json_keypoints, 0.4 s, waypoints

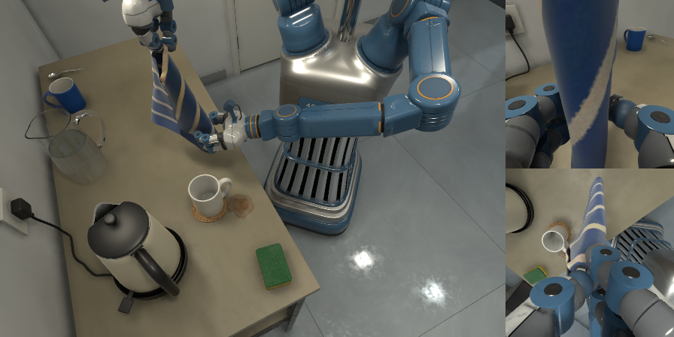R 503 -317 1216, 0 0 -100, -100 -7 0, 0, tips 0 -3 115, 21 5 118, -20 7 119. L 496 -266 960, 24 -95 -21, -97 -25 0, 21, tips 0 23 116, 15 -20 117, -15 -20 117. Camera 951 52 1584, -51 -22 -83, -33 94 -4
{"right": {"points": [502.2, -316.4, 1336.2, 512.5, -315.9, 1216.2, 492.5, -317.3, 1216.2], "thumb": [0.0, -2.6, 114.8], "index": [21.0, 5.1, 118.0], "middle": [-20.0, 6.7, 118.9]}, "left": {"points": [467.0, -152.1, 985.1, 476.2, -270.8, 959.8, 515.7, -260.8, 959.7], "thumb": [0.0, 23.0, 115.9], "index": [15.2, -20.3, 117.3], "middle": [-15.2, -20.3, 117.3]}}

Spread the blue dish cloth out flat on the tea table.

{"right": {"points": [502.2, -316.4, 1336.3, 512.4, -315.9, 1216.4, 492.5, -317.3, 1216.3], "thumb": [0.0, 2.2, 111.6], "index": [15.1, 1.9, 116.9], "middle": [-15.1, 1.6, 116.8]}, "left": {"points": [467.0, -152.1, 985.1, 483.6, -269.0, 959.8, 508.3, -262.7, 959.8], "thumb": [0.0, 15.3, 115.9], "index": [15.2, -11.8, 118.6], "middle": [-15.2, -11.8, 118.6]}}
